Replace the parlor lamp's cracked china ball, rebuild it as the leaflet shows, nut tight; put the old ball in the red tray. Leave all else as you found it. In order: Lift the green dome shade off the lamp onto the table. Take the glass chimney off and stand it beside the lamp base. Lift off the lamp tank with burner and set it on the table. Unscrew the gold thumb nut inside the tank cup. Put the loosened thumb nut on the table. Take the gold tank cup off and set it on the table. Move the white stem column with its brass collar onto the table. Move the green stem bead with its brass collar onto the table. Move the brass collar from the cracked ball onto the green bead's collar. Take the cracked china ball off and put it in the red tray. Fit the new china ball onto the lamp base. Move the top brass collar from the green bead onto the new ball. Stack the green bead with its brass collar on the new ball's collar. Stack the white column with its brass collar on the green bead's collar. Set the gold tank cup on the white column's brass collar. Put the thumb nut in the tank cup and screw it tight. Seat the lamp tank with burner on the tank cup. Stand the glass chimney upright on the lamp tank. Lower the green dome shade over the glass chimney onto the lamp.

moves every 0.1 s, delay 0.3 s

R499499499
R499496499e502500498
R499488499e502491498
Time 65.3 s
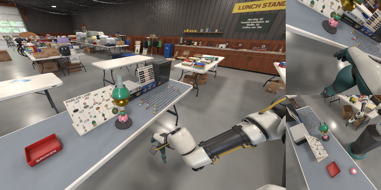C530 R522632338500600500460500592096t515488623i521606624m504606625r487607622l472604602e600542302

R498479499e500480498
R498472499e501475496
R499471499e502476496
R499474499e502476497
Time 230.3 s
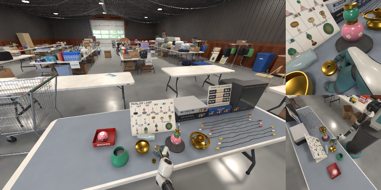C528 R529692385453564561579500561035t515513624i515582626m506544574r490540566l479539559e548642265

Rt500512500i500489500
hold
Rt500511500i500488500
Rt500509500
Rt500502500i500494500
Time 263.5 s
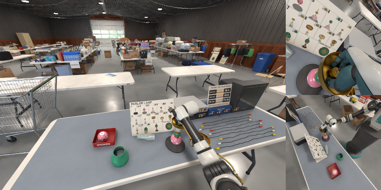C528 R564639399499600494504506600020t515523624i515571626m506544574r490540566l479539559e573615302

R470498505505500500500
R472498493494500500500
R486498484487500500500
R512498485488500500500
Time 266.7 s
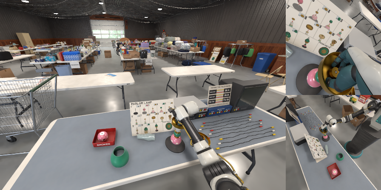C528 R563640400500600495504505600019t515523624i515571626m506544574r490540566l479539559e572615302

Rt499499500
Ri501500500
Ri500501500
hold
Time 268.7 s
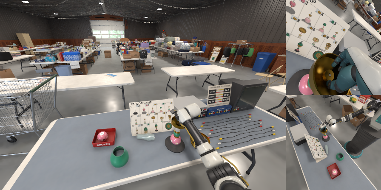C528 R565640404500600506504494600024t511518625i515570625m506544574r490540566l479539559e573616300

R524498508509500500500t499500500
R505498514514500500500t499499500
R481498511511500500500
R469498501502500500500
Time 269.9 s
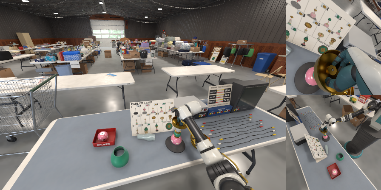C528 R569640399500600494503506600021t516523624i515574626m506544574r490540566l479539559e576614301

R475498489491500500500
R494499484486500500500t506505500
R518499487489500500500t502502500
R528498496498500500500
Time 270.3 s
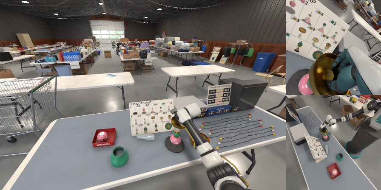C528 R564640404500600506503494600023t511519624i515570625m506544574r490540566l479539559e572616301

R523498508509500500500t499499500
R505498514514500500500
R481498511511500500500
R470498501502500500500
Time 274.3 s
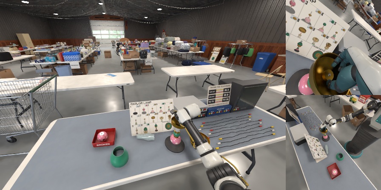C528 R565640404500600506504494600023t511519625i515570625m506544574r490540566l479539559e572617301

R524499508509500500500
R505498514514500500500
R481498511
R472499503503500499500
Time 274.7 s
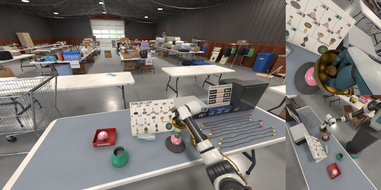C528 R569640399500600494504506600020t515524625i515574626m506544574r490540566l479539559e576614301

R484501495496500500500
R500502492494500501500t509505500
R508500493495500500500
Rt501501500
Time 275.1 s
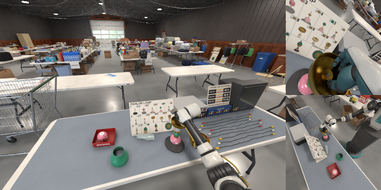C528 R565640404500600506503494600023t508519624i515570625m506544574r490540566l479539559e573616301

Rt499500500
hold
hold
hold
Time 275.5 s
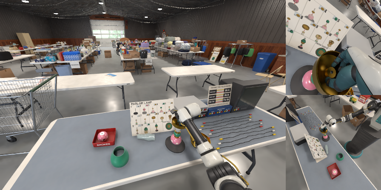C528 R567641402500600500503500600019t516524624i515570625m506544574r490540566l479539559e574615300

hold
R499498499
hold
hold
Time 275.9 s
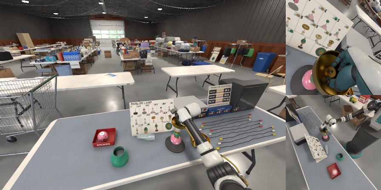C528 R566641402500600500503500600019t515523624i515570625m506544574r490540566l479539559e574615300

Rt499510500i500491500
Rt500504499i500497499
Rt500501500i500498500
Rt501507498i501494498
Rt501516496i502485496m500500497r500501498l500500498
Rt502524493i503478493r500500497
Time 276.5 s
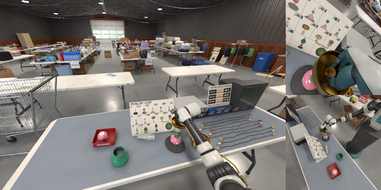C528 R566641402500600500503500600014t515526625i515567625m506544574r490540566l479539559e574615300

R499497499500505500500t502524492i503478493m500500497r500500497l501500497
R499497499500515500500m500500497r500500497
R499498499500525500500m500500497r500500497l501501498
R500498499500530500500m500500497r500500497l501501498
R500498499500532500500m500500497r500500497l500500498
R500498498500531499500t507523493m500500497l500500498
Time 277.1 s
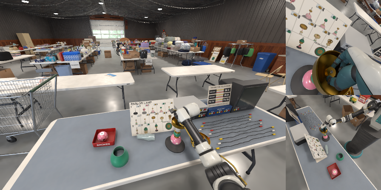C528 R566641402500600500508500600012t515528624i515565625m507544571r490540563l479539557e572616301

R500498498500531499500m500500497r500501497l500500498
R500498498500531499500
R500497498500528500500t508523492m500501497l500501498
R500497498500521500500
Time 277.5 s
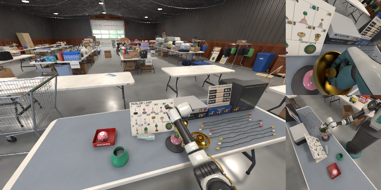C528 R566641402499600500550500587011t511528624i515565625m507544566r490540559l479540554e562619304

R500498497500515499500t509524492i503480493r499501499
R500497497500511499500
R500497497499511500500
R500498498499510500500t510523492r500502499l500501500
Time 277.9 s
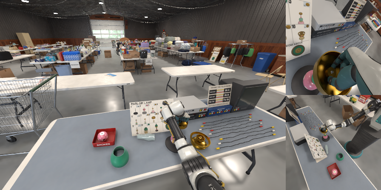C528 R567641402499600500576500565012t511528624i515565625m507545563r490541557l478541552e552617308

R499498498500497500500
R499497498501493500500
hold
hold
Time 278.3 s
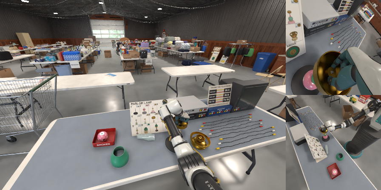C529 R567641401500600500586500551012t511528624i515564625m507545562r490542556l478541551e548615310

Rt509523492
Rt506514496i502488496
Rt501502500i500498500
R499496498t500498500i500502500
R499495498t501496500i500503500
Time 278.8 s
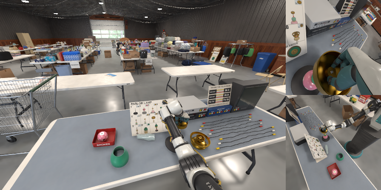C528 R566641402500600501582500557012t512528624i515565625m507545562r490543556l478542551e550617309

Rt501494500i500505500m500499502r500499501l500499501
Rt502495500i500506500m500499506r500499502l500500503
R500498499i500503500r500498506l500499504
R500498499m500500506r500499504l501498506
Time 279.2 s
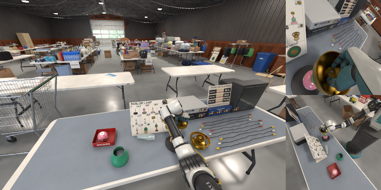C528 R566640402500600501583500556017t513525624i515568625m507545563r490543556l478542551e550616310

Rt501500500m499500506r500499506l501498504
Rr500499505
R499489498r500499503l500500502
R500478498m500500502r500500502
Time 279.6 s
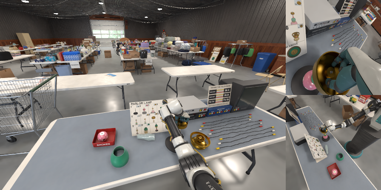C528 R567640402500600501583500556022t514521624i515572625m507544569r490541561l478541556e550616310

R505467498501499500500r500500501
R513461498501498501500l501499501
R528462497503497503500
R543467496504495504500
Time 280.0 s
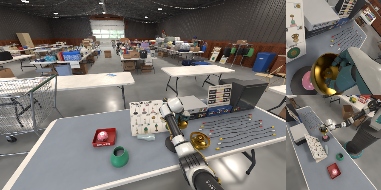C528 R567635402500600501583500556022t515521624i515572625m506544574r490540565l478540559e550615311

R551482494505493505500
R551498494506492505500
R544519495506492506500
R538535495506493506500
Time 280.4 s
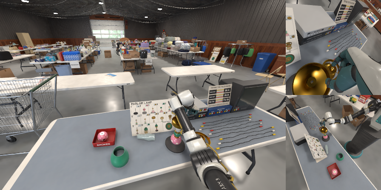C528 R579622401496600505580500561022t515521624i515572625m506544574r490540566l479539560e561611311

R533546496506493506500
R531549496506493505500
R532550496506493505500
R532551496506494505500
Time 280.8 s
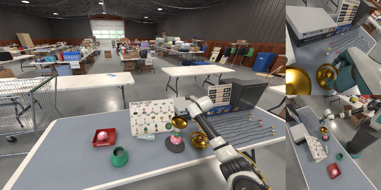C528 R595632400487599511573501569022t515521624i515572625m506544574r490540566l479539560e584607300

R532551496506494505500
R531549496505494504500
R525541496504495503500
R518530497504497503500
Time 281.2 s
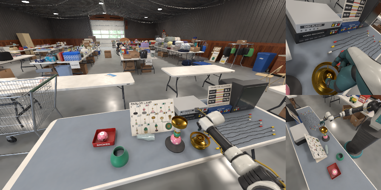C528 R606649399480597516567501575022t515521624i515572625m506544574r490540566l479539560e594606291

R509517498
R503506499501499500500
hold
R498499498
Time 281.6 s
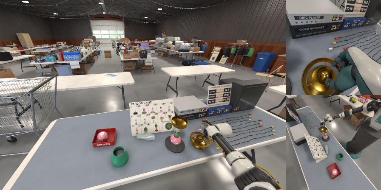C528 R617667398473594520561500579022t515521624i515572625m506544574r490540566l479539560e592608291

hold
Rt500490500i500510500
R499499499t500479500i500521500
R498503500
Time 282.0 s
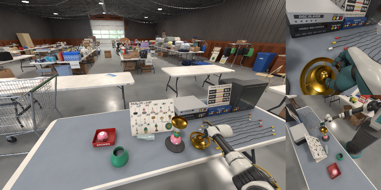C528 R617667399473594520560500580022t515521624i515572625m506544574r490540566l479539560e591608292

R495512502
R492520503
R491523503i500501500
R492519502
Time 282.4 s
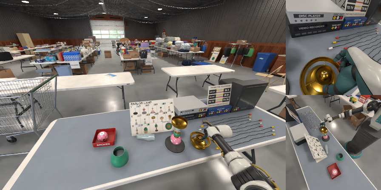C528 R617669399473594520560500580051t515502624i515592625m506544574r490540566l479539560e590609293

R495510501501500500500
hold
hold
hold
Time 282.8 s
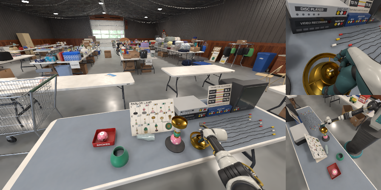C528 R615677400473594520560500580054t515500624i515594625m506544574r490540566l479539560e583611298

hold
hold
R498496497
hold
hold
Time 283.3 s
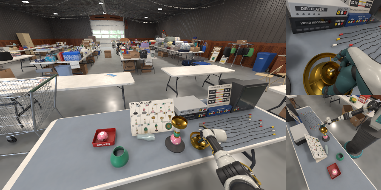C528 R615678401473594521560500580054t515500624i515594625m506544574r490540566l479539560e582611299

hold
Rt500505500i500496500
Rt500514500i500488500
Ri500488500
Rt500503500i500498500
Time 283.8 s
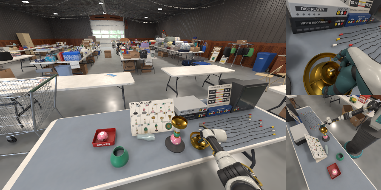C528 R614678401473594521560500580054t515500624i515594625m506544574r490540566l479539560e582612298

Rt501507500i501494500m500500498r500500499l500501499
Rt501516499i501485499m500500497r500500497l501500497
R499497498t501522498i501479498m500500497l501500497
R499489499m500500497r500500497l501500497
R499478499t502523497i502478497m500500497r500500497l501500497
R498462499t502523496m500500497
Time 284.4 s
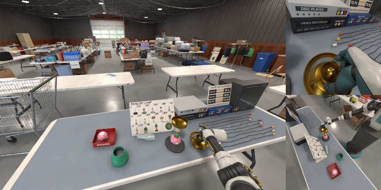C528 R614678401473594521560500580038t515511624i516583626m506544573r490540565l479539559e582612298

R496448497m500500497r500500497l500500498
R492440497m500500497l500500498
R489438498m500500497r500501497l500500498
R487438499
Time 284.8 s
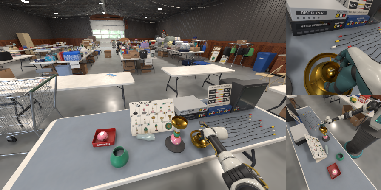C528 R614672400473594521560500580036t514512625i515583626m506544569r490540561l480539555e586611294

R487439499m500500497l500501499
R488439499
R488438499m500501498r499501499l500501499
R487438499
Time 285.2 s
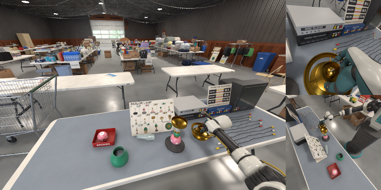C528 R611649400473594521561499580036t514512624i515583626m506544565r490540558l479539553e599602289

R485440498
R478444498t503522497r500501499l500501499
R470449498
R459461499
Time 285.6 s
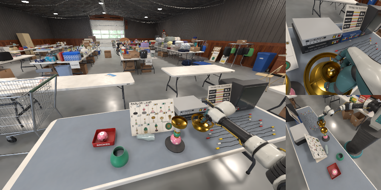C528 R606627401473594521561499580037t514512624i515583626m506545563r490541557l479540552e607586288

R449473499
R442486500
R440493501
R446501500
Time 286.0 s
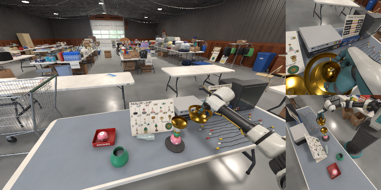C528 R596608401473594521561499580037t515512624i515583626m506545563r490542556l478541551e606583292

R455507500
R471513499
R485517498
R496513498
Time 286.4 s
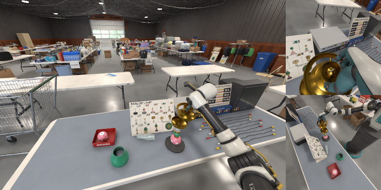C528 R574605401473594521560500580037t515512624i515583626m506545563r490542556l478541551e588602302

R499506498
hold
hold
hold
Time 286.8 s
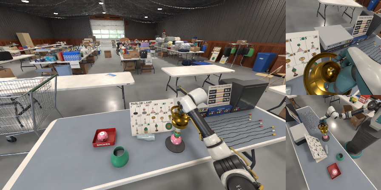C528 R567611401473594521560500580037t515512624i515583626m506545563r490542556l478541551e581608302

hold
hold
R500497499
hold
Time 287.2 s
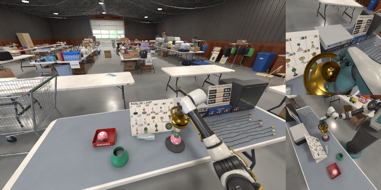C528 R566612401473594521560500580037t515512624i515583626m506545563r490542556l478541551e580609302

R500497499
hold
hold
hold
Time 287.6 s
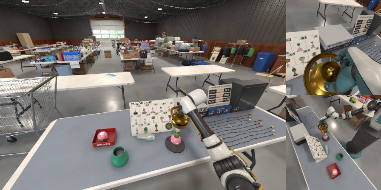C528 R567612401473594521560500580037t515512624i515583626m506545563r490542556l478541551e580609303

R500499497
R500501497
R500502497
R499502498
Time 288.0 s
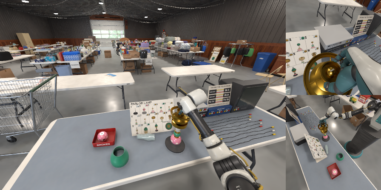C528 R567612401473594521560500580037t515512624i515583626m506545563r490542556l478541551e580609303

R499503498
R499504498
R500504498
R500503498
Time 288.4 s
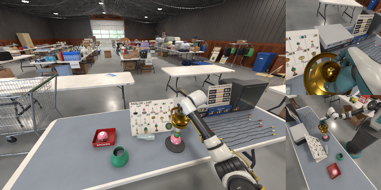C528 R567614401473594521560500580037t515512624i515583626m506545563r490542556l478541551e581609301

R499503499
R499503499
R499503498
R500503498
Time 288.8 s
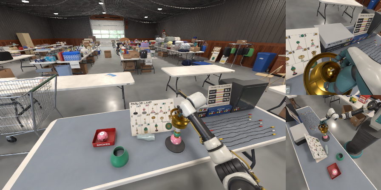C528 R567616401473594521560500580037t515512624i515583626m506545563r490542556l478541551e581610300

R500501498
hold
R499499499
R499499499
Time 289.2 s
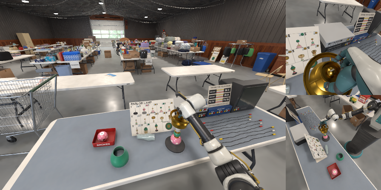C528 R567619401473594521560500580037t515512624i515583626m506545563r490542556l478541551e581611299

hold
Rt501516498i501484498r500501500
Rt500505500i500495500r500501500
R499498498t500499500i500501500r500499500
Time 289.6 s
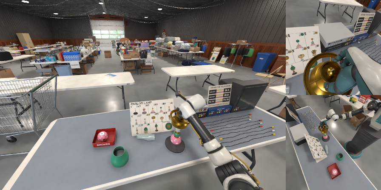C528 R567619401473594521560500580037t515512624i515583626m506545563r490543556l478541551e581611300

R500497498t500497500i500503500r500499500
R500495498t500494500i500505500m500500501
R502487497t500487500i500511500m500499505r500499502l501498502
R503479496t500490500i500508500m500498507r500499506l501498505
R498474497500499498500t500495500m500499507r500499505l500499504
R489475502500497496500m500500506l500499503
R473481510500495493500i500499500r500500502l500501503
